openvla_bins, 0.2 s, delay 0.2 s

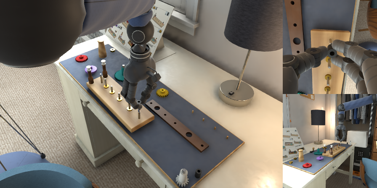R -6 23 841, -1 76 65, -80 39 -47, 5, tips 0 -14 177, 15 13 178, -15 13 178. Base. Camera 701, -1 -75 -66

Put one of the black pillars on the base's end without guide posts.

128 130 130 128 128 128 0 128 128 128 128 128 128 128 128 128 128 128 128
